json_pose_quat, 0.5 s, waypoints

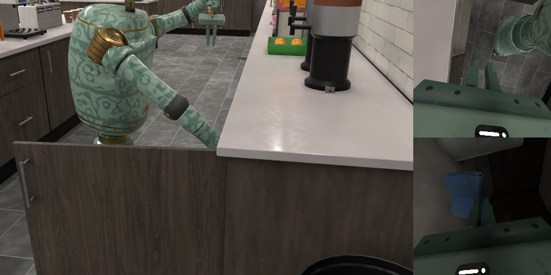R 731 -201 637, 93 -1 -37, 37 -1 93, 7. L 388 255 1064, 0 -29 -96, -100 0 0, 14. Camera 659 -1584 1366, -14 91 -38, 99 16 1
{"right": {"position": [0.731, -0.201, 0.637], "rotation": [0.400, 0.589, 0.580, 0.397], "gripper": 0.007}, "left": {"position": [0.388, 0.255, 1.064], "rotation": [0.104, 0.701, -0.698, 0.104], "gripper": 0.014}}

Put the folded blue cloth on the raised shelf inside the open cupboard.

{"right": {"position": [0.699, -0.200, 0.608], "rotation": [0.398, 0.590, 0.584, 0.392], "gripper": 0.000}}
